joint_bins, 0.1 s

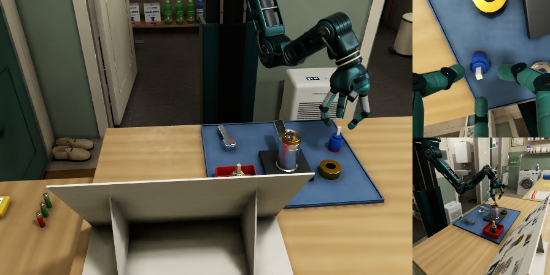R joints -16 32 99 13 -93 164, 550 161 990, 0 -1 -100, -80 -60 0, 47, tips 0 -32 153, 28 16 152, -28 16 152. Torso joints 714. Base. Camera 1336 -332 1546, -80 13 -58, 16 99 0

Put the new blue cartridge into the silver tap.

127 127 129 127 128 129 82 128 128 128 128 128 128 128 128 128 128 128 128 128
